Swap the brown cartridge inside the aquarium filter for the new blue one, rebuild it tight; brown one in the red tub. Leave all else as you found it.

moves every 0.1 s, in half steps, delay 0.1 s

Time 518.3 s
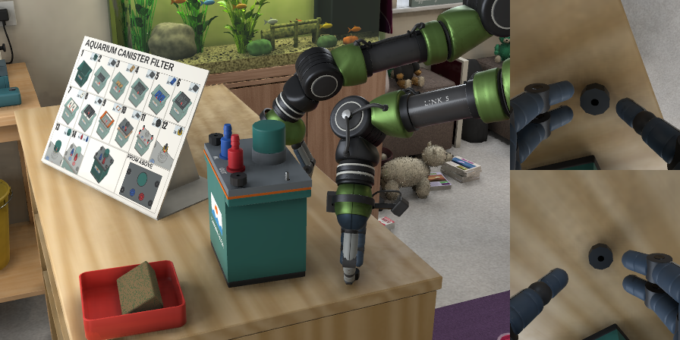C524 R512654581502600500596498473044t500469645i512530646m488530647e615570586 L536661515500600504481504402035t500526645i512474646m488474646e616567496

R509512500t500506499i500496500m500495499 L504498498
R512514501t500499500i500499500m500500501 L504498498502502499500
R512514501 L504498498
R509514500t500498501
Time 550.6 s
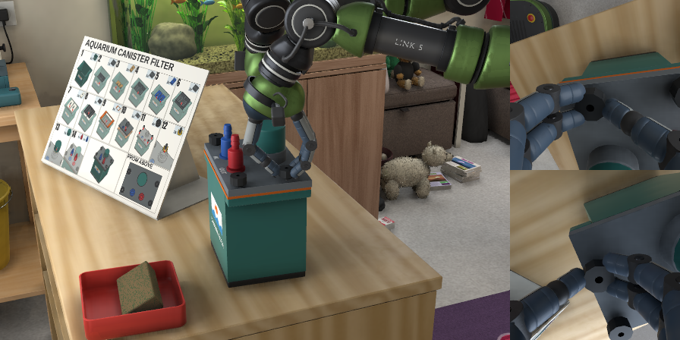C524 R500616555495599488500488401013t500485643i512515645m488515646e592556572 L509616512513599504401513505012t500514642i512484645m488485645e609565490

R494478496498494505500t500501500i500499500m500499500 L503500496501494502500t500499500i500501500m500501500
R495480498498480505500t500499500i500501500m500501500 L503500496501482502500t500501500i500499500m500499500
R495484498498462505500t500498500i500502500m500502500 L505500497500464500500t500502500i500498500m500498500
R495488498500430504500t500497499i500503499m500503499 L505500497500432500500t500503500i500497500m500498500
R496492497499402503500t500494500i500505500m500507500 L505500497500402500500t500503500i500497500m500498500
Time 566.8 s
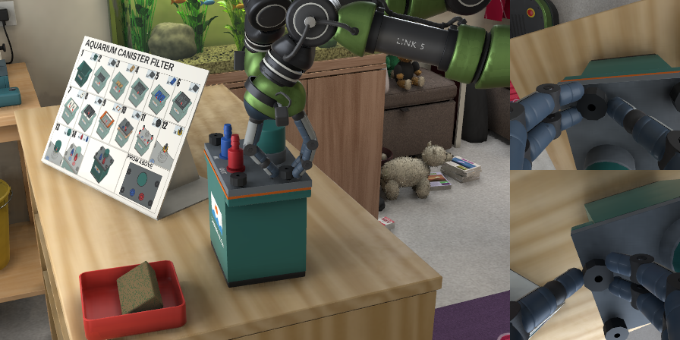C524 R500615555496599487511488401019t500482643i512518645m488519646e593557572 L509615512513599506401513494020t500519645i512481646m488482647e610565490

R497494499499390503500i500503500 L505500497498390501500m500491499
R497498499499374503500t500498499 L505500497498374501500m500494499
R500502500501368502500t500499500i500503500m500502500 L505500497496368502500i500498500m500498500
R500504500501366502500t500498500 L505500497496366502500
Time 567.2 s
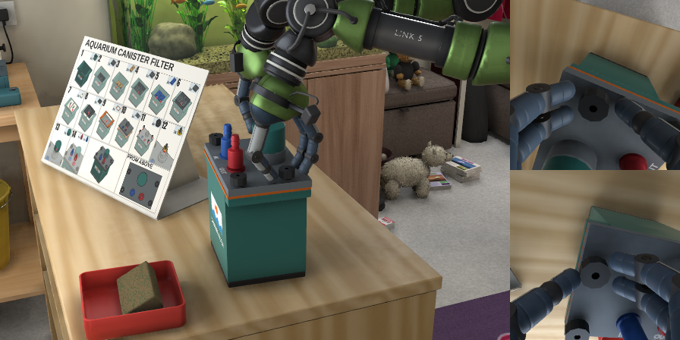C524 R500615555505599487568487428025t500479643i512521645m488522646e598560575 L510615512507599512424514437034t500526645i512475647m488475646e608564492

R503506501501366502500t500497502i500503501m500502501 L505500497496366502500
R502502499501366502500t500496502m500502501 L504496500497366504500
R502502499501388502500i500502501 L504494498497388504500
R500500500499428503500t500498501i500502501m500501500 L500492500497426504500
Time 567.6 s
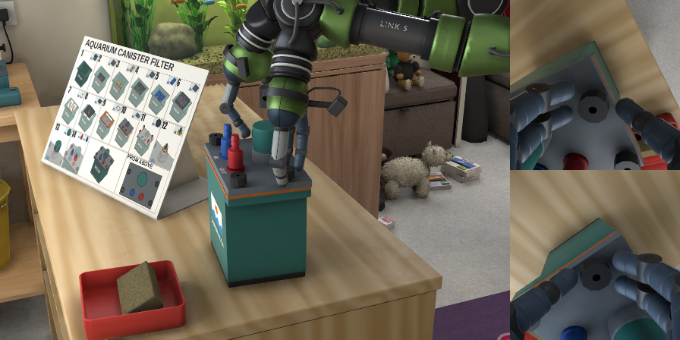C524 R500615555513599494599487490031t500476645i512523646m488524647e600562578 L510616512497599513485512402034t500526645i512475647m488475647e603561495

R502500499499466503500m500501500
Rt500499500i500501500
Rt500499500 L500492500501498502500
hold
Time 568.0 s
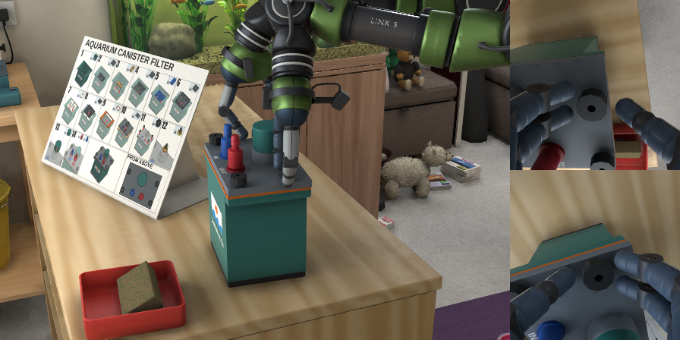C524 R499615555512599495599488505033t500474645i512525647m488525647e600563579 L510616511495599511500511401034t500526645i512475647m488475647e601559496

Rt500504500i500496500m500496500 Lt500497500i500504500m500505500
Rt500510500i500495500m500495500 L500496500501502502500t500490500i500510500
R503500501500502500500t500504500m500495500 L501498502i500507500m500506500
R503500501500506500500t500504500i500495500m500495500 L501498502501506502500t500496500i500505500m500506500
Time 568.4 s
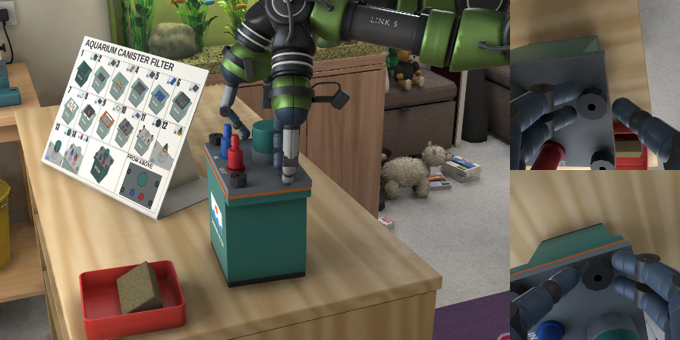C524 R499615555512599495599488505023t500481645i512521646m488521647e600563579 L510615511495599511500511401022t500519645i512481647m488479647e601559496

R504500500500512500500t500503500i500495500m500495500 L501498502501512502500t500497500i500504500m500506500
R504502500500524500500i500495500m500495500 L501498502500526500500t500495498i500505498m500504498
R504502500500540500500t500509497i500494498m500493498 L502500499500542500500t500485494i500511496m500509496
R505502502500570500500t500519491i500486494m500485494 L500502500500570500500t500481491i500514494m500512494
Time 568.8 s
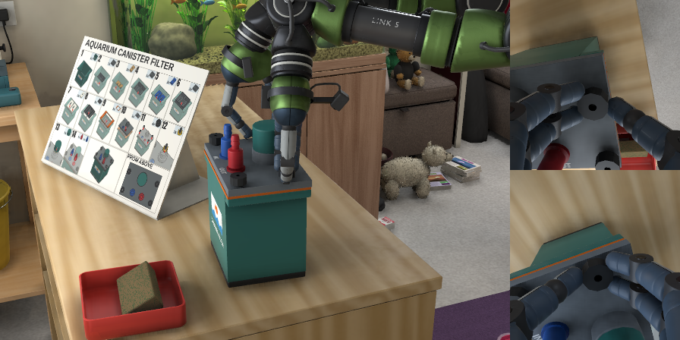C524 R499615555512599494599488494017t500482645i512517647m488517647e600563579 L510615512497599512489512401016t500517645i512484646m488484646e602560496

R505500502500598500500t500525486i500481491m500481491 L500500500500596500500t500480491i500514494m500512495
R505498502501618502500t500522489i500484493m500483493 L499500503502616499500i500515494m500513495
R505494502501626502500t500523489i500482493m500482493 L499500503501626502500t500478489i500518492m500516494
R505490502501630502500t500525488i500480492m500480492 L500498504501630502500t500475487i500521491m500518492
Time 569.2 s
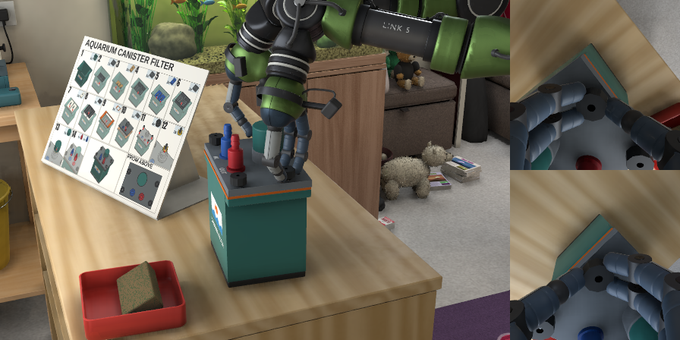C524 R500616555507599488580487441014t500485644i512515645m488516646e599562576 L510616512506599512438513423014t500516644i512484646m488485645e606563493

R504488500500630504500t500526487m500479491 L502498504501632502500t500474486i500522490m500519492
R501484497500632504500 L502498504501630502500t500474486
R498480496498624505500t500525487i500481492m500480491 L502498504503624501500
R496478497498592505500 L502498504503590501500
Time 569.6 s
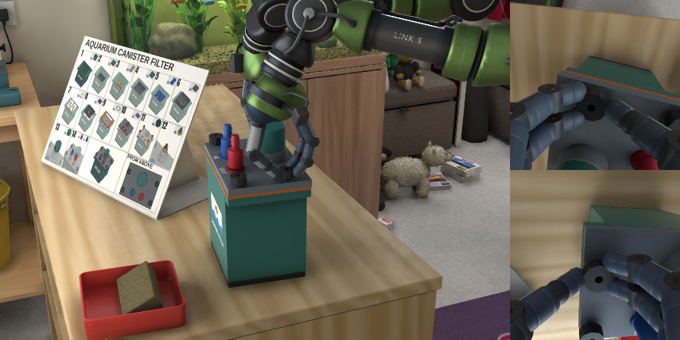C524 R500616555498599486522487403013t500485644i512515646m488515646e594558573 L509616512513599506402514483013t500515644i512484646m488485645e609565490

Rt500524488 L504498503501552502500
L503498501
R494478496499506507500 L503498501501506502500t500479491i500518493m500515494
Lt500483493i500516494m500512495
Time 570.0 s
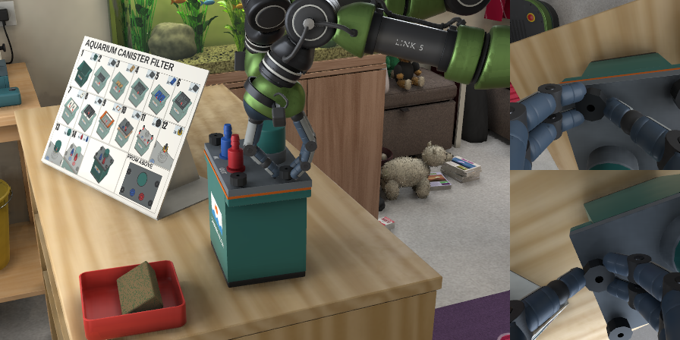C524 R500616555495599488500488401013t500485644i512515646m488516646e592556572 L509616512513599504401513505013t500515643i512484646m488485645e610565490

hold
hold
R494480496498498505500t500512495i500490496m500490496 L504498500500498500500t500491497i500508497m500507498
R494480496498494505500t500501500i500499500m500499500 L504498500500494500500t500499500i500501500m500501500
R495482498498482505500t500499500i500501500m500502500 L504500500500482500500t500501500i500499500m500499500
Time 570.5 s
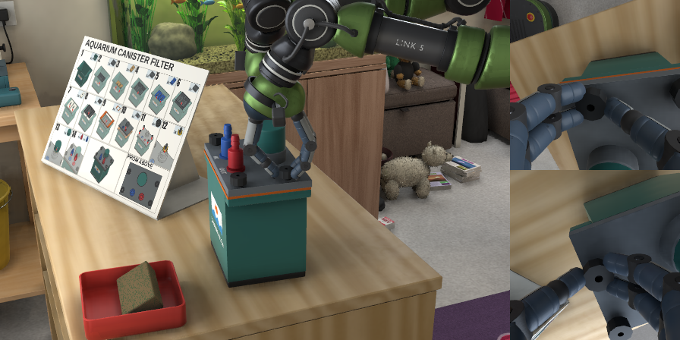C524 R500616555495599488501488401015t500484644i512516646m488516646e592556572 L509616512513599504401513504015t500516644i512483646m488484646e610565490

R495484498500464504500t500498500i500503500m500503500 L504500498500466500500t500502500i500497500m500498500
R495488498500432504500t500497500i500503500m500504500 L505500497500434500500t500503499i500496499m500497499
R495492498499402503500t500494500i500506500m500507500 L505500497500402500500t500507500i500493500m500494500
R497496499499380503500t500492500i500506500m500507500 L505500497498380501500t500509501m500493500
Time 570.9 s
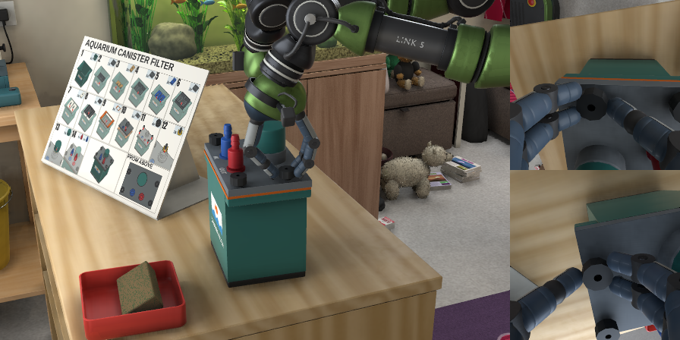C524 R500615555499599487530488405023t500480644i512520646m488520646e595558573 L509615512512599508404513475023t500520644i512479646m488480646e609565490

R498500501501370502500t500493501m500505500 L505500497498370501500t500506501
R501504502501368502500t500497501m500502500 L505500497496366502500m500497500
R503506501503366501500t500499501 L505502497496366502500
R502504499501366502500 L506498499496366502500
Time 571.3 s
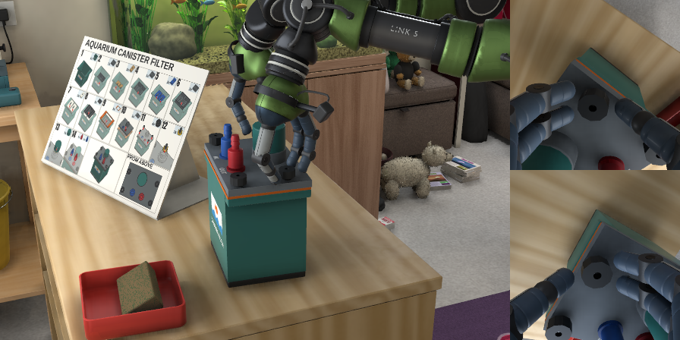C524 R500615555508599489585487449034t500474645i512524646m488525646e599562576 L510615512504599513444513418033t500525645i512475647m488475646e606563493

R501502497501372502500 L504496500497372504500
R499500498499408503500 L504494500497406504500
R502500499499448503500i500501500
hold
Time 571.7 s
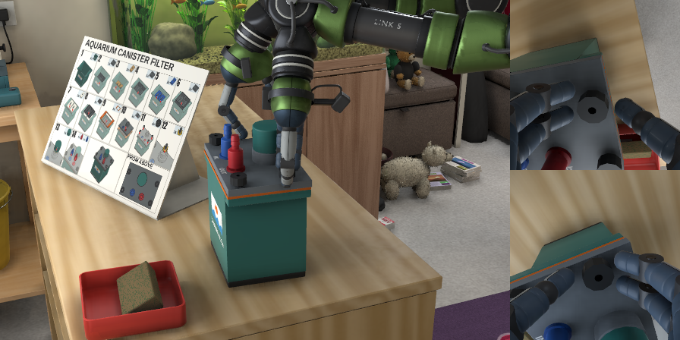C524 R499615555512599495599488502034t500474645i512524646m488525646e600562579 L510616512495599511498511401033t500525645i512475647m488475646e602560496

R504500500
hold
L500494500501500502500
Rt500505500i500493500m500492500 Lt500493500i500508500m500507500
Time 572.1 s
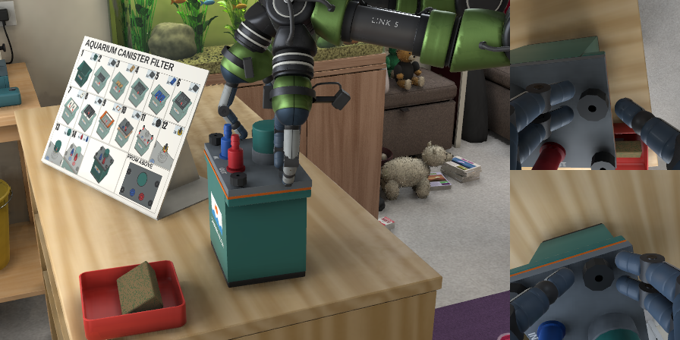C524 R499615555512599495599488505034t500474646i512525646m488525646e600563579 L510615512495599511500511401033t500525645i512475647m488475646e601559496

Ri500490500m500490500 L500496500501502502500t500496499i500503499m500502500
R504500498500504500500t500505500m500495500 L500496500501504502500t500482494i500514496m500514497
R504500500500508500500t500505500i500496500m500495500 L501498502500510500500t500496500i500505500m500504500
R504500500500518500500t500505500i500501500m500501500 L503498501500518500500t500502502i500502501m500503501
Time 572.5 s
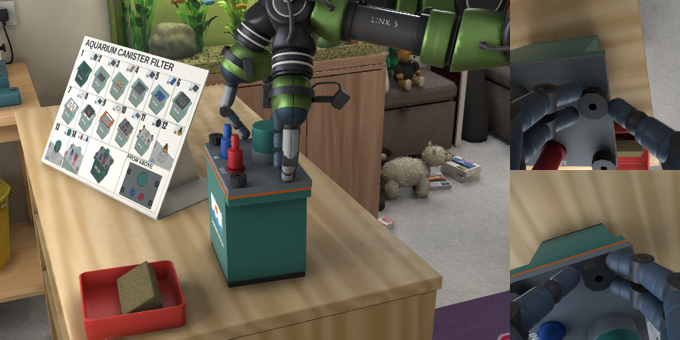C524 R499615555512599495599488503021t500479646i512518647m488519647e600563579 L510615512495599512498511401017t500517643i512483645m488483645e601559496

R503500501500530500500t500504499i500497499m500497499 L503500501500532500500t500496500i500503500m500503500
R503502501500554500500t500513494i500489496m500488496 L502502499500554500500t500478489i500516493m500516493
R505502502500584500500t500517492i500484494m500484494 L500504500502584499500t500466479i500526487m500525487
R505500502500610500500t500517492i500484494m500484494 L500502500502608499500t500473484i500520491m500520491
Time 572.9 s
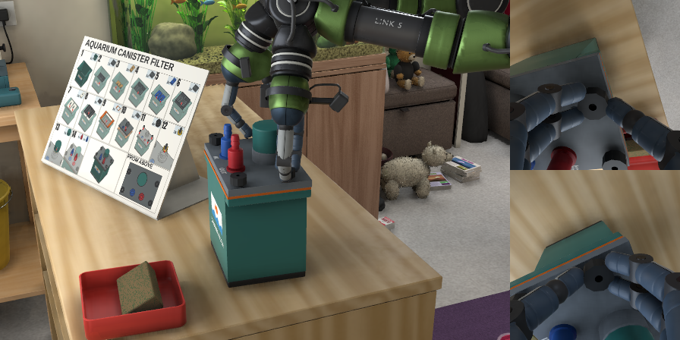C524 R499616555511599492597487479015t500484644i512516646m488516646e600562578 L510616512499599512474512404014t500516643i512485645m488485645e603561495

R505496502501624502500t500515493 L501500502502624499500t500471483i500524489m500523490
R504494503501628502500t500518491i500484493m500484493 L501500502501628502500t500467479i500528486m500527487
R503490501500630504500t500521489i500482492m500482492 L502500504501630502500t500465477i500530485m500529485
R500486500500630504500t500525486i500479490m500479490 L502500504501630502500
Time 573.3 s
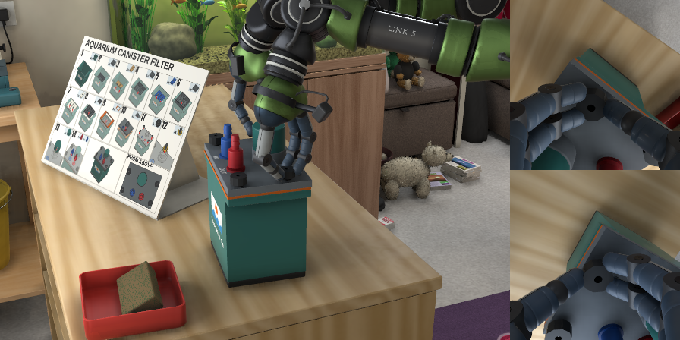C524 R500616555504599486562487422014t500484643i512515645m488515646e598560575 L509616512509599511419514442012t500515643i512485645m488485645e608564492

R497480499498632505500t500527485i500477489m500477489 L502500504501632502500i500529485
R495478498499610507500t500529483i500475488m500475488 L504498503502610504500t500466478i500528486m500528486
R495478498501572506500t500530482i500474487m500474487 L504498503502572504500
Rm500473487
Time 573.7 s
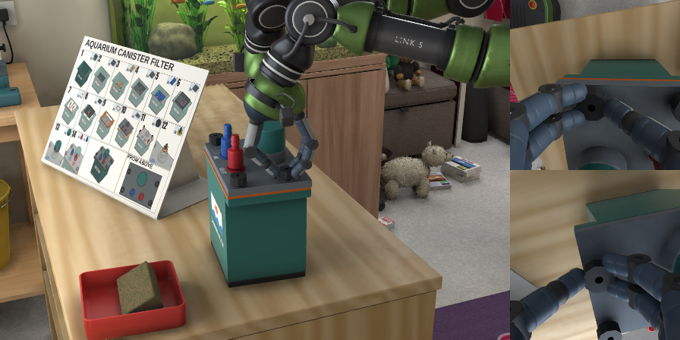C524 R500616555495599487505488401013t500485643i512515645m488515645e592557572 L509616512513599504401513500012t500515643i512485645m488485645e610565490

hold
hold
Lt500467479m500527486
Rt500523488i500479491m500479491 Lt500474486i500521491m500521491
R492478497497498508500t500508497i500493498m500493498 L504500500500498500500t500491496i500508497m500508497
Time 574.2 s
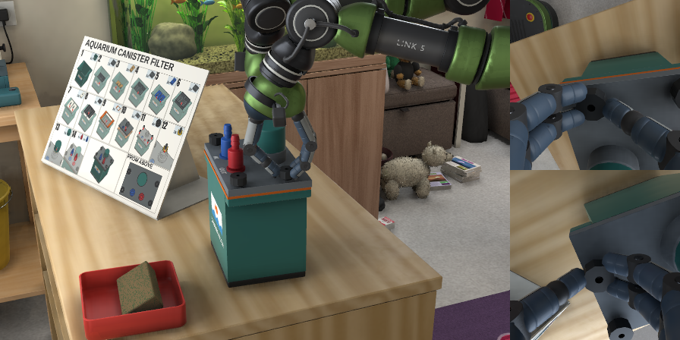C524 R500616555495599488500488401013t500485643i512515645m488515646e592556572 L509616512513599504401513505013t500515643i512485645m488485645e610565489

R492478497497494508500t500499500i500501500m500501500 L504500500500494500500t500501500i500499500m500499500
R492480497498480505500t500498500i500502500m500502500 L504500498500482500500t500502500i500498500m500498500
R492482497500464504500t500497500i500503500m500503500 L504500498500464500500t500502500i500497500m500497500
R494488496499432503500t500497500i500503500m500504500 L505502497500432500500t500503500i500496500m500497500
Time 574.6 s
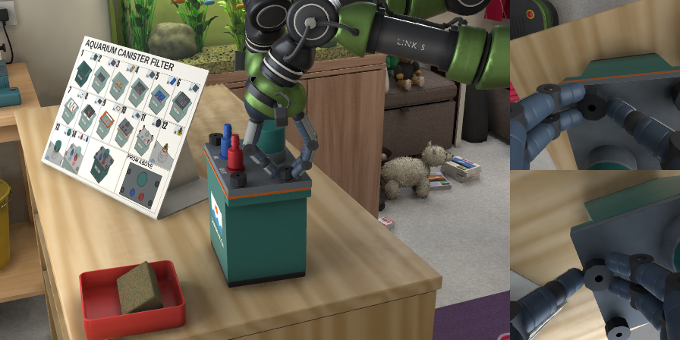C524 R500616555496599488508488401019t500482643i512518646m488518646e592556572 L509615512513599505401513497018t500518643i512482646m488482646e610565490

R496492497499402503500t500493501i500506500m500507500 L505502497498402501500t500507501i500493500m500493500
R499496498499380503500i500507500 L505500497498382501500t500509502i500493501
R500498500501370502500t500495502i500505501 L506498499498372501500t500506502i500495501m500495501
R502502499501368502500 L506498499498368501500
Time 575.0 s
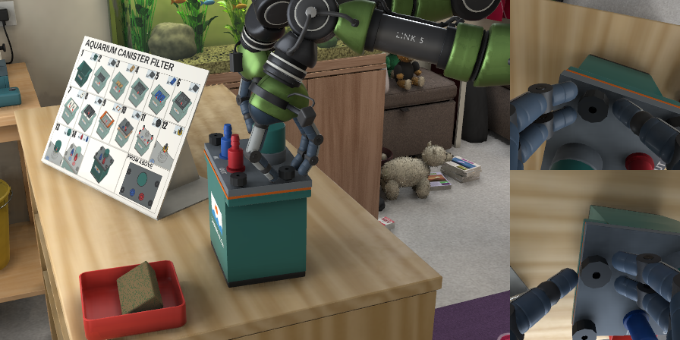C524 R500615555504599486561487422031t500476644i512524646m488524646e597560575 L510615512508599511418513444033t500526645i512476646m488476646e609564492

R502504499501366502500t500498501 L506500499496366502500
R502504499501366502500 L504500500496366502500
R501502497501372502500 L504496500496372502500
R500500500499408503500 L504494498498406501500
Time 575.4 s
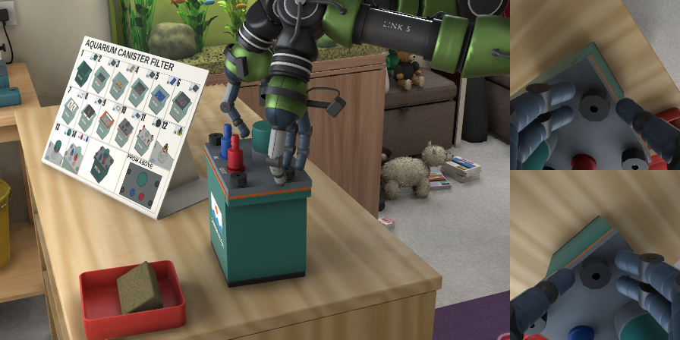C524 R500615555512599493598487482034t500474645i512525647m488525646e600562578 L510616512499599513477512404034t500526645i512475647m488475647e604561495

R502500499499448503500 L502492499499446503500
hold
R504500500
hold
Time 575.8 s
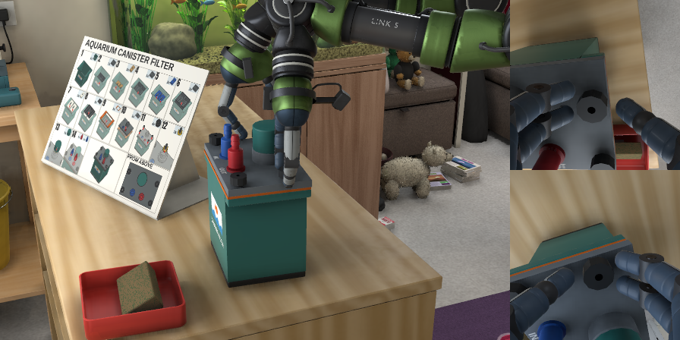C524 R499615555512599495599488505034t500474645i512525647m488525646e600563579 L511616512496599512500512401034t500526645i512475647m488475647e602560496

hold
Rt500508500i500494499m500492500 Lt500492500i500508500m500508500
R504502500500502500500t500510500m500490500 L500496500501504502500t500496499i500503499m500504499
R504500500500506500500t500505500i500494500 L500498500500508500500t500481493i500515495m500515495
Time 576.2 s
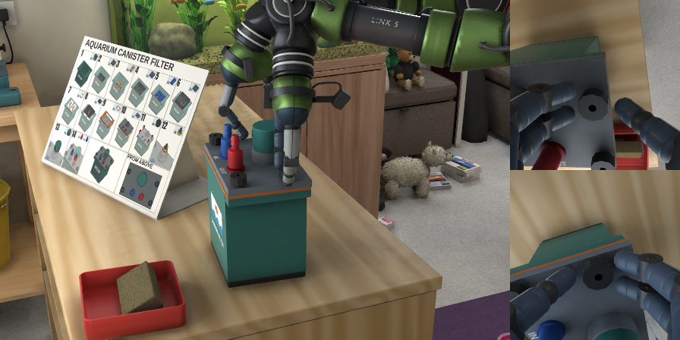C524 R499615555512599495599488504024t500479645i512522646m488520646e600562579 L510615512495599512500512401025t500522645i512479646m488479647e601559496

R504500500500512500500t500505500i500496500m500496500 L502498499500514500500t500496500i500505500m500505500
R504498500500524500500t500502500i500496500m500501500 L502500499498524501500i500502501m500502501
R504500500500540500500t500505498i500496499m500496499 L503500501500540500500t500494498i500504499m500505499
R505500502500570500500t500514494i500490497m500488496 L501504502500570500500t500476488i500518492m500519492
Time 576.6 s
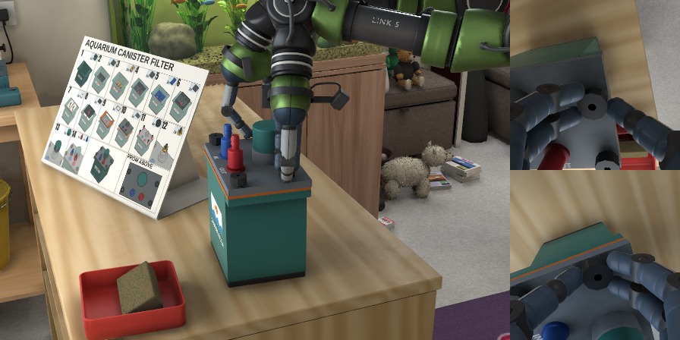C524 R499615555512599494599488494019t500482646i512518647m488518647e600563578 L510615512497599512489512401018t500518645i512483646m488483646e602560496

R505500502500596500500t500515493i500490496 L501504502502598499500t500464475i500529484m500529484
R506498504501616502500t500516493i500488495m500488495 L499502503501618502500t500466478i500526487m500527486
R504496503501626502500t500517492i500488495m500487495 L499500503501626502500t500465477i500529486m500529485
R504492503501630502500t500519491i500487495m500486494 L500498504501630502500t500465477i500530485m500530484
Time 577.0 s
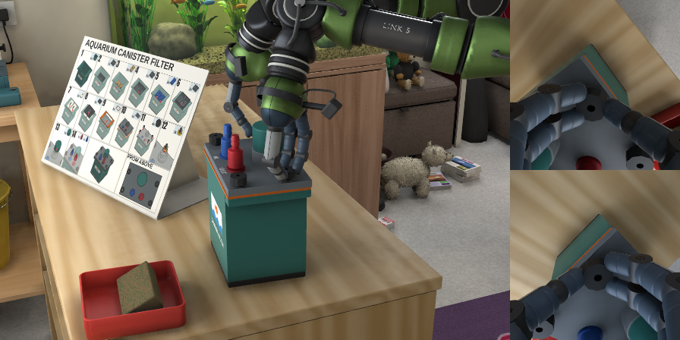C524 R500616555508599488585487449015t500484644i512516646m488515646e600562577 L510616511504599513444513418012t500515642i512485645m488485645e605562494

R503488501500632504500t500522489i500485494m500484493 L501498506501630502500
R499482498500632504500t500524488i500482493m500481492 L501498506501630502500i500530484
R496480497499624507500t500526487i500481492m500480491 L503498505501624502500
R496478497499590507500m500479491 L503498505502592504500
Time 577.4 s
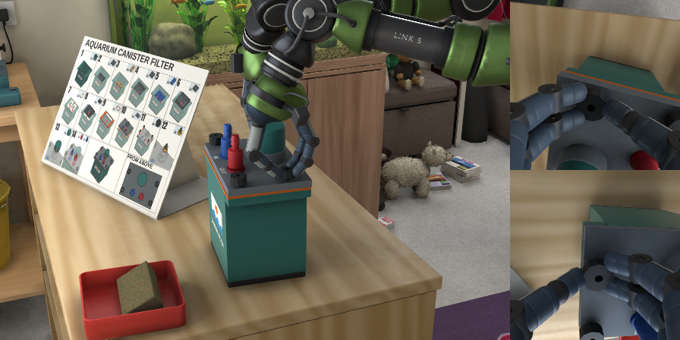C524 R500616555498599487522487403014t500485644i512516645m488515646e594558573 L509616512513599506403514482012t500515642i512485645m488485645e609565490

R494478496499552507500t500526487
Rt500525487
hold
Lt500466478m500530485
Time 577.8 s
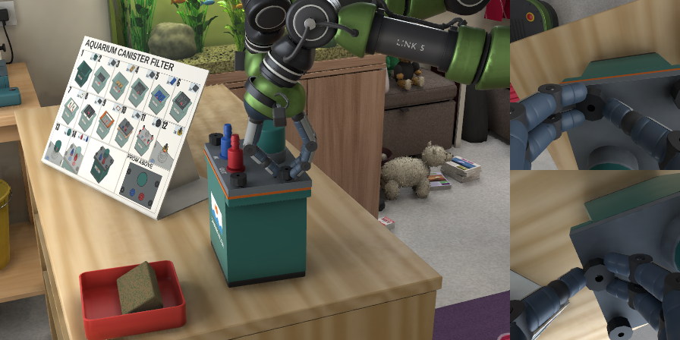C524 R500616555495599488499488401013t500485644i512516645m488515646e592556572 L509616512513599504401513505012t500514642i512485645m488485645e610565490

hold
Rt500513494i500490496m500489496 Lt500481491i500516494m500516494
R494478496499496507500t500501500i500499500m500499500 L504498500500498500500t500499500i500501500m500501500
R494480496499488507500t500499500i500501500m500501500 L504500500500490500500t500501500i500499500m500499500
R495482498498474505500t500498500i500503500m500503500 L504500500500476500500t500502500i500498500m500498500
R495486498498448505500t500497500i500503500m500504500 L504500500500450500500t500503499i500497499m500497499
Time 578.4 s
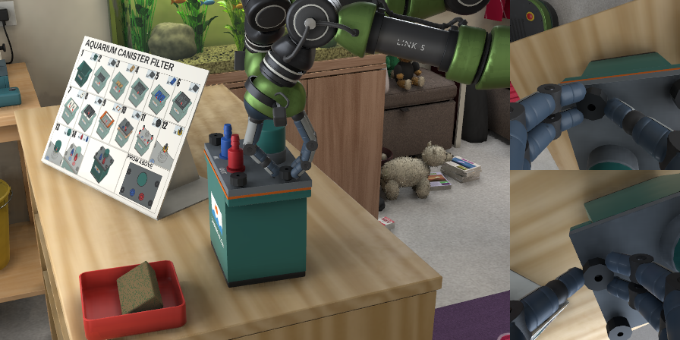C524 R500616555495599488503488401017t500483644i512518646m488517646e592556572 L509615512513599504401513502017t500517643i512483645m488483646e610565490

R496490497499416503500t500494500i500506500m500507500 L505500497500416500500i500497499m500497499
R497494499499390503500t500492500m500508500 L505500497498390501500t500502500i500497500
R498496501501374502500t500494501m500505500 L505500497498374501500t500501500i500497500
R501502502501368502500i500502500 L505500497498368501500i500499500
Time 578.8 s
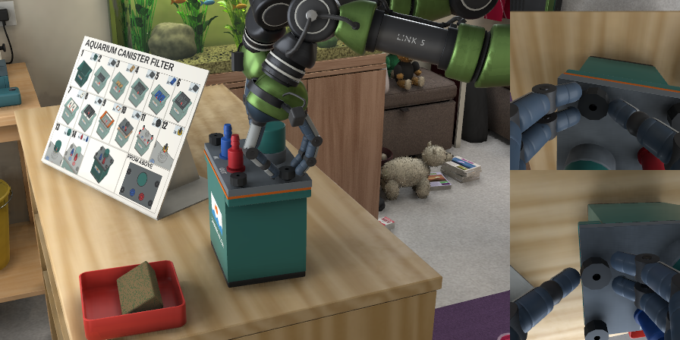C524 R500615555501599486546487412030t500476644i512523646m488524646e597560574 L510615512510599510410513459023t500520643i512480645m488480645e609564491

R500504500501366502500 L505502497498366501500
R502506499501366502500 L507502497496366502500i500499500m500499500
R501502497501366502500 L504498498496366502500t500501501i500499501m500498501
R501502497501390502500 L504496498496388502500
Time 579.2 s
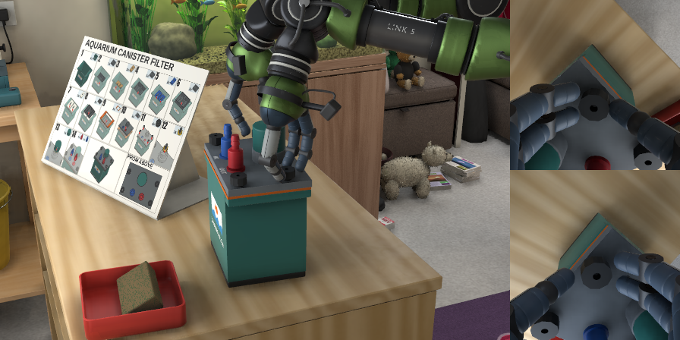C524 R500615555510599491593487465033t500474645i512524646m488525646e600562577 L510616512501599514460513409024t500520643i512479645m488479645e604562495

R500500500499428503500 L502492499497426504500
L500490500499464503500t500502501i500498500m500498500
Lt500503501i500498500m500498500
Lt500504502i500498501m500498501
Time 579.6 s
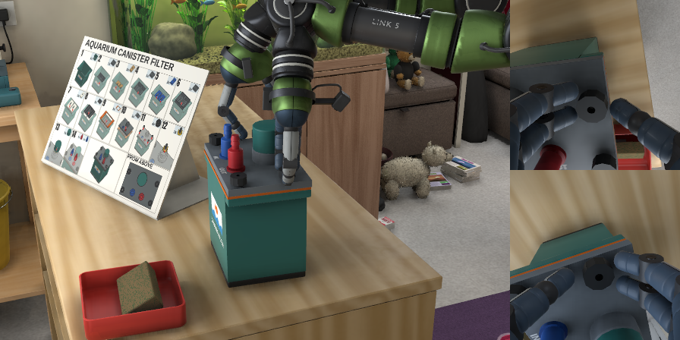C524 R499615555512599495599488505033t500474645i512524646m488525646e600562579 L510616511496599511500511401027t500522644i512477646m488478646e601559496

Li500498501m500498501
Rt500504500i500497500m500497500 Lt500498501i500502501m500502501
Rt500507500i500494500m500493500 L500496500501502502500t500495500i500505500m500505500
R504500500500502500500t500511497i500493498m500492498 L501496502501504502500
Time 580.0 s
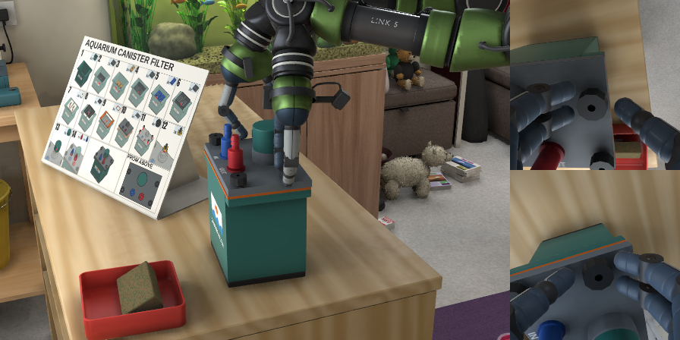C524 R499615555512599495599488505031t500476645i512523646m488524646e600563579 L510615511495599511500512401030t500524646i512476647m488476647e601559496

R504500500500506500500t500502500i500499500m500498500 L501496502501508502500t500495500i500505500m500505500
R504500500500512500500t500504501i500497501m500496501 L503496501501512502500t500495500i500505500m500505500
R504500500500524500500t500497501m500502501 L502498499500524500500t500498500i500502500m500502500
R504502500500542500500t500498501i500497501 L502500499500540500500t500491497i500507498m500507498
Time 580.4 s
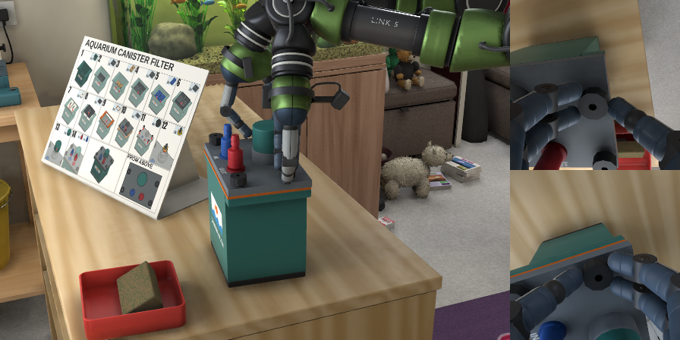C524 R499615555512599494599488501020t500482645i512519646m488519647e600563579 L510615512496599512496512401019t500518646i512482647m488482647e602560496

R507502501502570499500t500507497i500496498m500494498 L502502499500570500500t500481491i500514494m500514494
R507502501502598499500t500521491i500486494m500484494 L500502500500598500500t500476488i500518492m500518492
R505498502501616502500t500530484i500479490m500476490 L500502500500618500500t500478489i500516493
R505494502501626502500t500534480i500475488m500475488 L501500502501626502500t500477489i500518493m500518493
